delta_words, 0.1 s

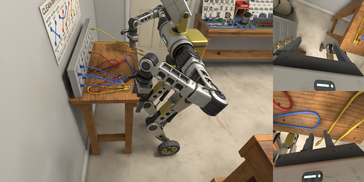R -7 735 1306, -3 100 -1, -46 0 89, 33. L 24 578 550, -19 98 -3, -15 0 99, 110. Base. Camera 1590, 3 69 73, 100 -4 0

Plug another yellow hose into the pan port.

R right 3 away 5 ccw 18 tipleft 1 close 4 L right 0
